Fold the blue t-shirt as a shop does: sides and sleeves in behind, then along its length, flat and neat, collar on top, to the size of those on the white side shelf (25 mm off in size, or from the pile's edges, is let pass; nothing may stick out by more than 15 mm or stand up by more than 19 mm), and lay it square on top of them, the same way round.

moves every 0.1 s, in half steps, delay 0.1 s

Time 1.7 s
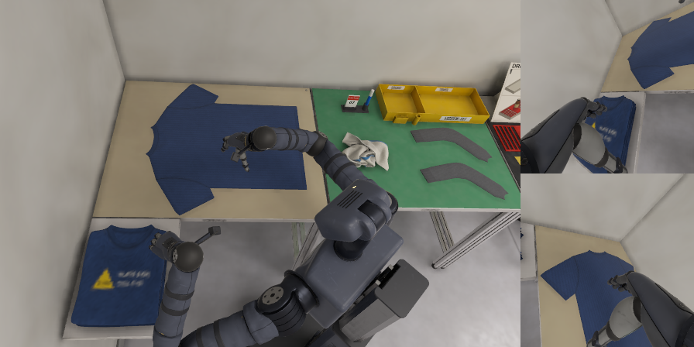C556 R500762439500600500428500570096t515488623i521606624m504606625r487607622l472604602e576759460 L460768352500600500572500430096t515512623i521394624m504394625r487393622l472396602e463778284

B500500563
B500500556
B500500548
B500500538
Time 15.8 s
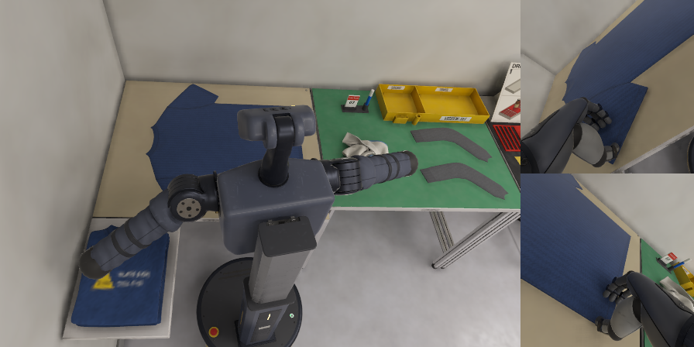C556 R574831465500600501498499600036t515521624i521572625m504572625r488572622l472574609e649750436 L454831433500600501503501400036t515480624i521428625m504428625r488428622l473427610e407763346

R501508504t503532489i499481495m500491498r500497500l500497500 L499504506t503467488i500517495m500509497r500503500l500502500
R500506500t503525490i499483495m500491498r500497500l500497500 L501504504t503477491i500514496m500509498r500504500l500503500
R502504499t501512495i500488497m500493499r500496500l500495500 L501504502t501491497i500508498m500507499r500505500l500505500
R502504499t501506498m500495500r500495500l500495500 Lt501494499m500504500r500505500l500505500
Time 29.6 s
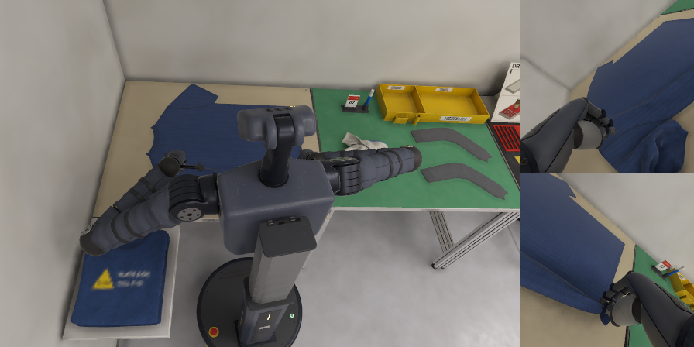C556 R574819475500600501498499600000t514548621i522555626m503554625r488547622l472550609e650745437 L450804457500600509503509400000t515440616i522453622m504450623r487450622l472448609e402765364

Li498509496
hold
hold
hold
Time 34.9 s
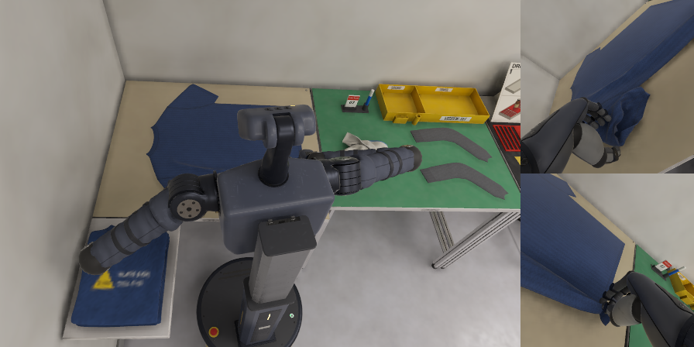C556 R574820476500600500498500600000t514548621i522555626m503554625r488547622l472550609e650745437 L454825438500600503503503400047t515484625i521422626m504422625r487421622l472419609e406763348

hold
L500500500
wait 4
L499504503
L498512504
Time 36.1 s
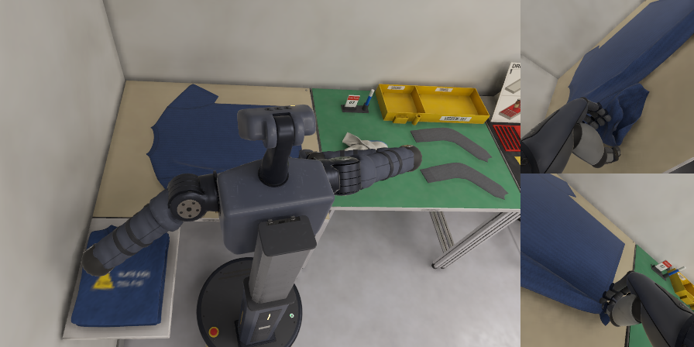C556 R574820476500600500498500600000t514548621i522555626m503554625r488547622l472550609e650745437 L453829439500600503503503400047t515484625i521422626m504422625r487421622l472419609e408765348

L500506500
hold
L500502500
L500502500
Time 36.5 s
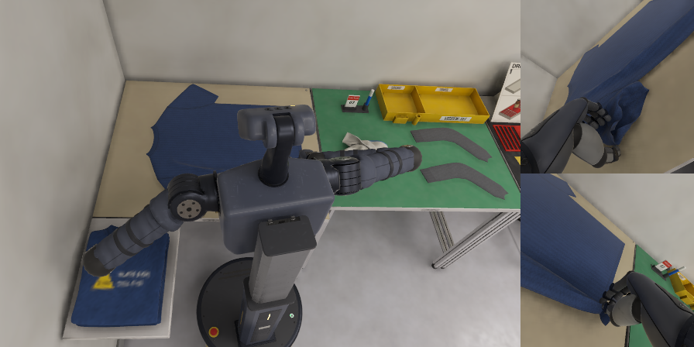C556 R574820476500600500498500600000t514549621i522555626m503554625r488547622l472550609e650745437 L453830439500600503503503400047t515484625i521422626m504422625r487421622l472419609e408766348

L500504500
L500504500
L500504500
L500506500
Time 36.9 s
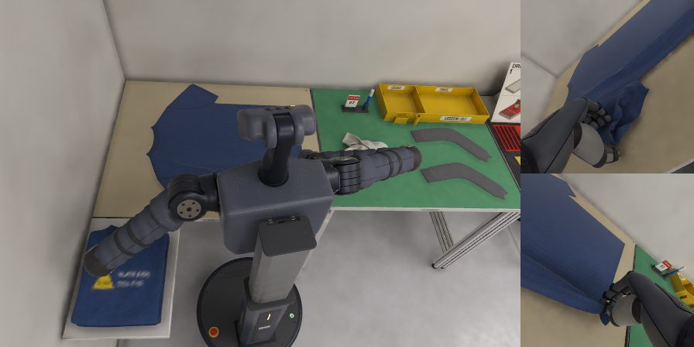C556 R574820476500600500498500600000t514549621i522555626m503554625r488547622l472550609e650745437 L453830439500600503503503400047t515484625i521422626m504422625r487421622l472419609e408766348

L500506500t500497500i500502500r500506500l500506500
L500506500t500492499i499505499m500502500
Lt501487498i499507499m500503500
L498506501t501484498i500507499m500504500l500502500
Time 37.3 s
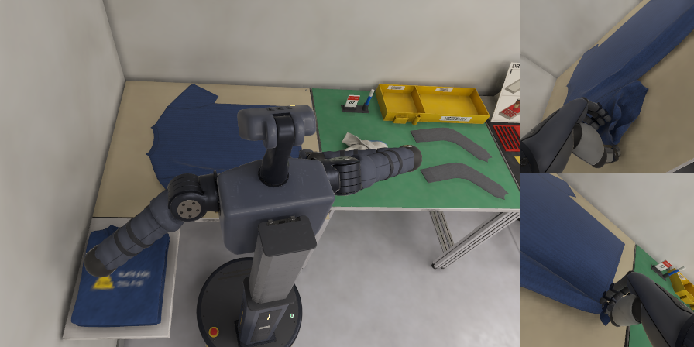C556 R574820476500600500498500600000t514549621i522555626m503554625r488547622l472550609e650745437 L453831439500600504502504400046t515484625i521424626m504422625r487426622l472424609e409767348

L498506504t501488498r500502500l500502500
L499504503t501490498i500506499m500505499r500504500l500504500
L498504501t501493498i500506499m500505499r500505500l500505500
Lt500494499r500504500
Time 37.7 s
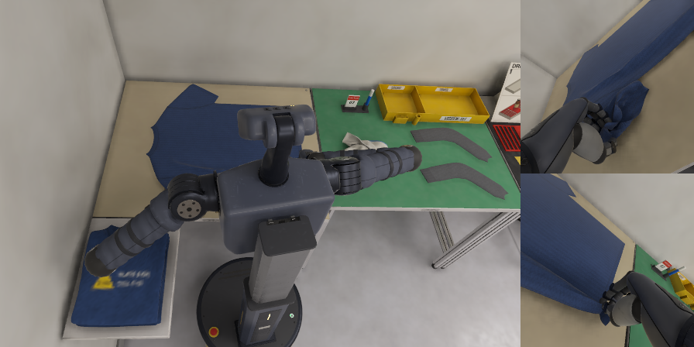C556 R574820476500600500498500600000t514549621i522555626m503554625r488547622l472550609e650745437 L453831440500600504502504400026t516469622i521431624m504427625r487429622l472427609e409767348

L499504498t500496500i500504500m500504500r500503500l500503500
L500506500t500497500i500504500m500503500r500503500l500502500
Lt500497500i500504500m500503500l500503500
L499506498500500500500t500497499i500505499m500504500r500503500l500503500
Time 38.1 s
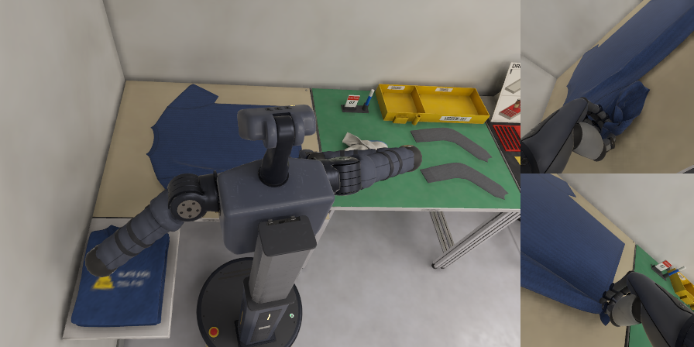C556 R574820476500600500498500600000t514549621i522555626m503554625r488547622l472550609e650745437 L453832441500600504502504400015t516463621i521435624m504431624r487434622l472432609e409768349

Lt500497499r500503500l500503500
Li500505499m500503500l500503500
L499506498t500498500m500503500r500502500
hold
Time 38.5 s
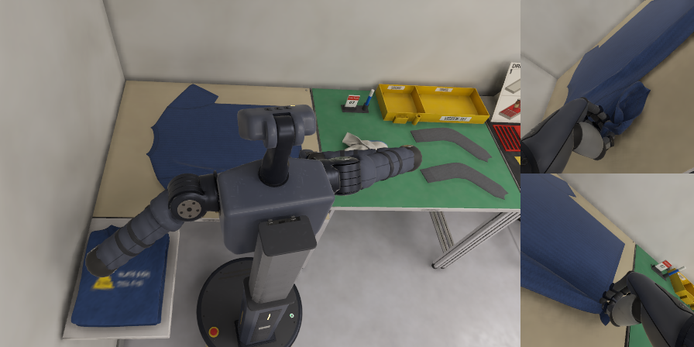C556 R574820476500600500498500600000t514549621i522555626m503554625r488547622l472550609e650745437 L453832441500600505502505400009t516460621i521438624m504434624r487437622l472435609e409768348

L499506498500500500500t500498500i500503500m500503500r500502500l500501500
Ll500501500
L499504498t500498500i500503500m500503500r500502500l500502500
Lt500497500r500502500
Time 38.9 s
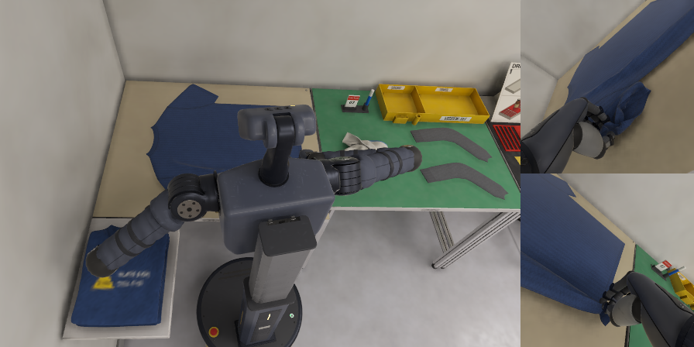C556 R574820476500600500498500600000t514549621i522555626m503554625r488547622l472550609e650745437 L453832441500600506502506400005t516459621i521441624m504436624r487439622l472437609e409768348

L500506500500500500500t500496499i500504499m500503500l501502500
Lm500503500r500502500l501502500
L499506498500500500500t500496499
Lr500502500l500502500
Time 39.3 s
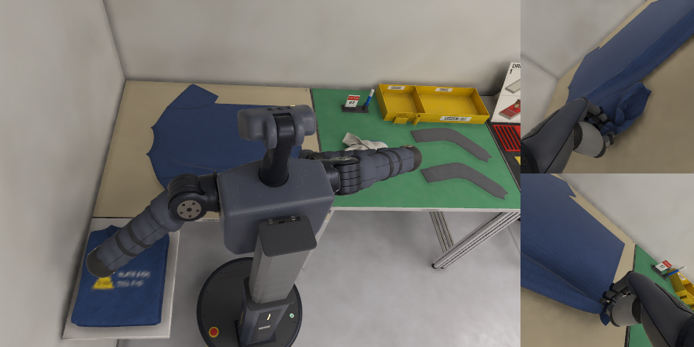C556 R574820476500600500498500600000t514549621i522555626m503554625r488547622l472550609e650745437 L453832442500600507502507400003t516459622i521442624m504439624r487442622l473440609e410768348

Lt500495498i499504499
Lm500503499
hold
L499506498
hold
Li500504499
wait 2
L500482500500498500500
L499458503
L498450508r500501500
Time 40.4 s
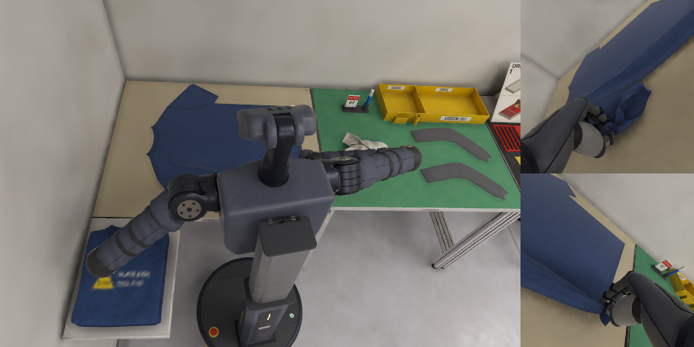C556 R574820476500600500498500600000t514549621i522555626m503554625r488547622l472550609e650745437 L453830442500600507503507400002t516459621i521442624m504440624r487443622l473441609e409768348

L499452513
L500452517i500505499
L499454520
L499456523t500495499l500501500
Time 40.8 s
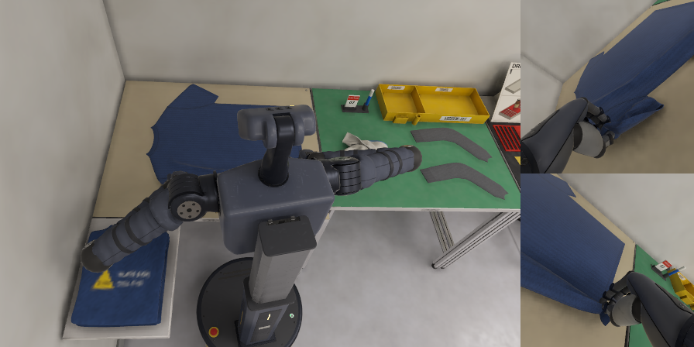C556 R574820476500600500498500600000t514549621i522555626m503554625r488547622l472550609e650745437 L453819444500600507503507400002t516458621i521442624m504441624r487444622l473441609e406765352

L499456527
L498458533
L499460534t501494498i500506498m500502500r500501500l500501500
L499462537
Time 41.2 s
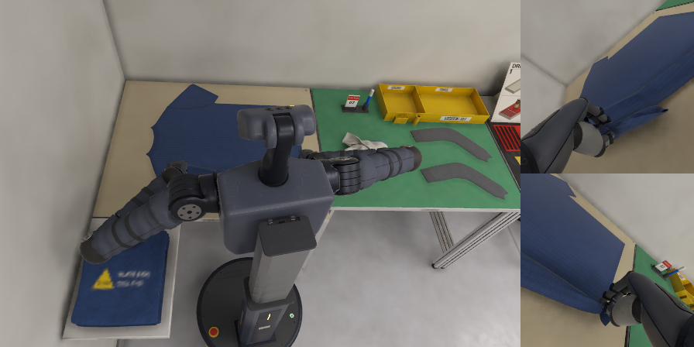C556 R574820476500600500498500600000t514549621i522555626m503554625r488547622l472550609e650745437 L453809450500600507503507400001t516458622i521442625m504441624r487444622l472442609e404765358

R501498502 L500466542
R500492507 L497468546i499506498m501502500
R500488514 L497470548t500493498
R500488517 L498472550
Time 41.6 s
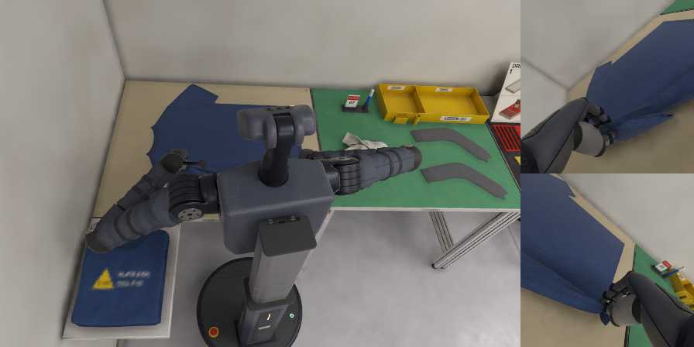C556 R574819476500600500498499600000t514549621i522555626m503554625r488547622l472550609e650744437 L452802460500600507503507400001t516458622i521442625m504441624r487445622l472443609e404769368

R500490517 L498476550m500502499r500501500l500501500
R499490520 L498478553i500507498m500503499
R499492520 L499480554
R499494520 L497484556
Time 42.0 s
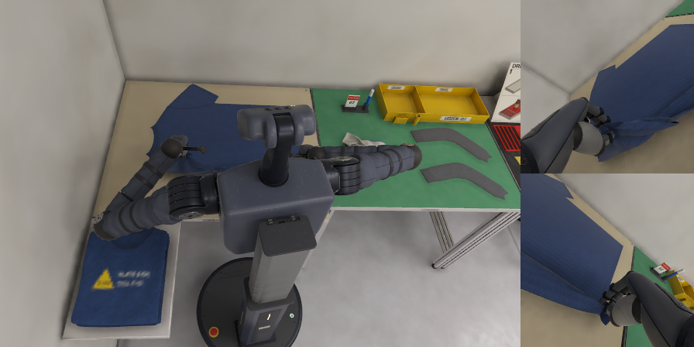C556 R574816480500600500498500600000t514549621i522555626m503554625r488547622l472550609e650743438 L452796471500600507503507400001t516458622i521442625m504442625r487446622l472444609e407772380

R499494520 L498488557t501492497r500501500l500501500
R501496519 L498492557m500503499
R501498519 L498496557
R500498522 L498498557
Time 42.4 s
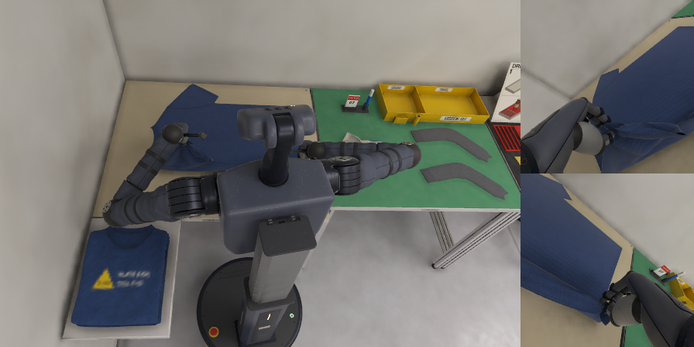C556 R574815485500600500498500600000t514549621i522555626m503554625r488547622l472550609e650743439 L451793484500600506503506400001t516458622i521442625m504442625r487447622l472445609e411774392

R499498520 L498500553
L498500533
R499500503 L500500510i499508497
hold
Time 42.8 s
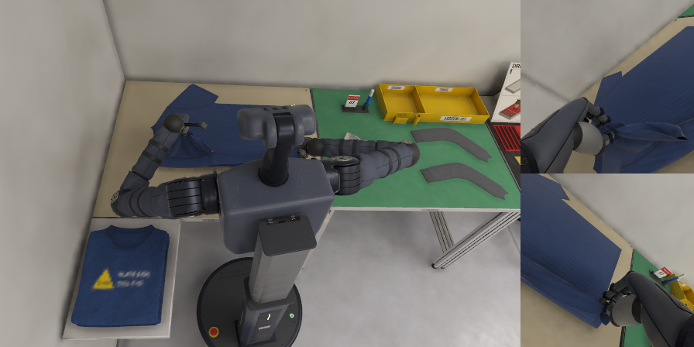C556 R574815489500600500498500600000t514549621i522555626m503554625r488547622l472550609e649743441 L451793494500600506503506400000t516458622i521442625m504442625r487447622l472445609e414775401

hold
hold
hold
hold
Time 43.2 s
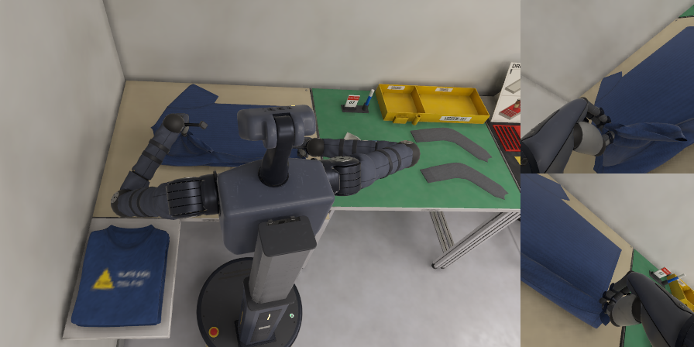C556 R574815489500600500498500600000t514549621i522555626m503554625r488547622l472550609e649743441 L451793494500600507503507400000t516458622i521442625m504442625r487447622l472445609e414775401

R500500510 L498502526
R500500522 L498504550498500501500
R500504524 L498508557
R500506522 L500512553498500501500
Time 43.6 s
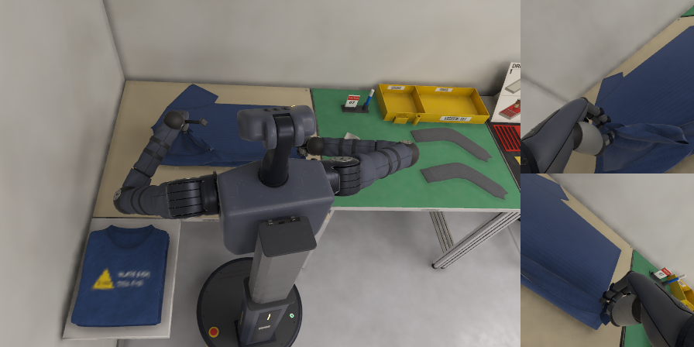C556 R573815491500600500498500600000t514549621i522555626m503554625r488547622l472550609e648743441 L451794500500600506503506400000t516458622i521442625m504442625r487447622l472445609e416775405

R500504517 L499514547
R501504516 L498516543500500500500
R500506514 L498520543
R500508517 L500522542497500499500
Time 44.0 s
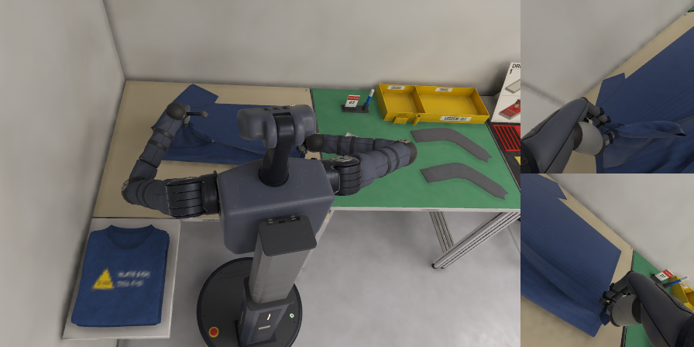C556 R573816495500600500498500600000t514549621i522555626m503554625r488547622l472550609e647744443 L450797511499600505503505400001t516458622i521442625m504442625r487447622l472445609e421774413

R500508517 L498524540
R500508517 L497526538
R499510513 L499528534500500500500
R501510512e492500510 L500530532
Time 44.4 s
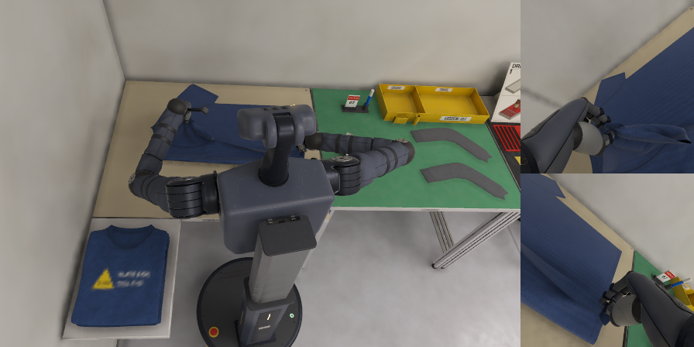C556 R573818499500600500498500600000t514549621i522555626m503554625r488547622l472550609e646745444 L450803520500600503503503400000t516458622i521442625m504442625r487447622l472445609e425774420

R501512512 L499532530498500501500
R500512510 L498534528
R501514509 L498534526500500500500
R500514507 L499536520
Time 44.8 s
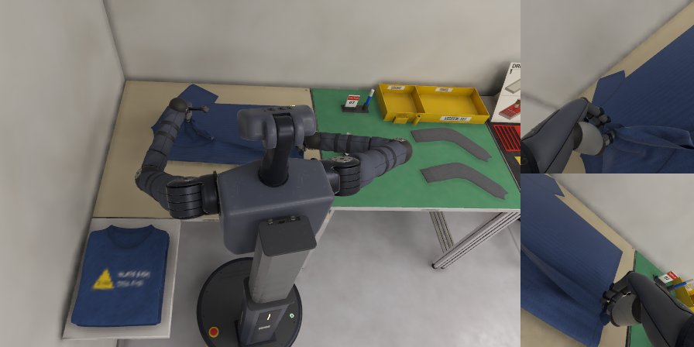C556 R573821502500600500498500600000t514549621i522555626m503554625r488547622l472550609e645746446 L450810527499600502503502400000t516458622i521442625m504442625r487447622l472445609e430773425

R499514506 L499538516498500501500
R499514506 L499536513
L501522509
L499506503500500500500
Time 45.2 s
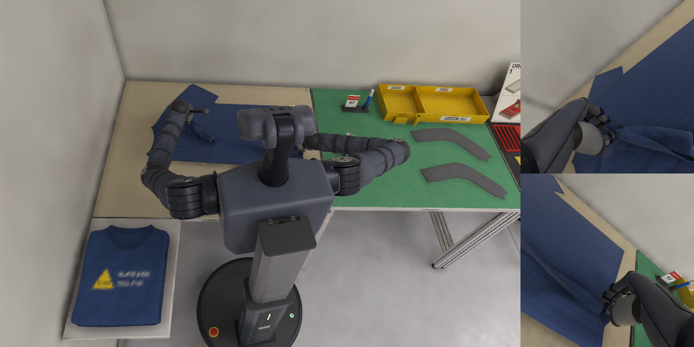C556 R573824503500600500497500600000t514549621i522555626m503554625r488547622l472550609e643748446 L449818530499600500502500400000t516458622i521442625m504442625r487447622l472445609e434774428

hold
hold
hold
hold
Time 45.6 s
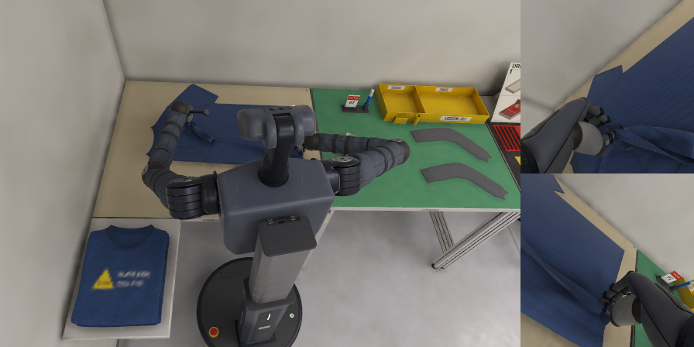C556 R573824503500600500498500600000t514549621i522555626m503554625r488547622l472550609e643748446 L449819531499600500502500400000t516458622i521442625m504442625r487447622l472445609e434774428

hold
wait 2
R501498497499500498500 L501476480
R499494496 L503454459499500498500
R499490491499500498500 L501446446e458500464
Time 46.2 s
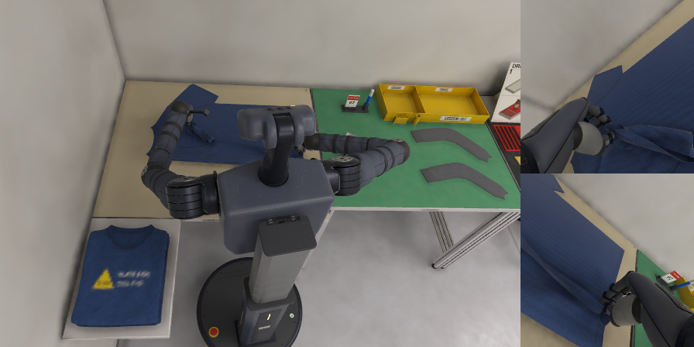C556 R573824503500600500498500600000t514549621i522555626m503554625r488547622l472550609e643748446 L450817529499600500502500400000t516458622i521442625m504442625r487447622l472445609e433774427

R499488488497500499500 L500448440
R501488487497500499500 L501454438
R500490490497500499500 L503464442
R500494493497500499500 L501476456
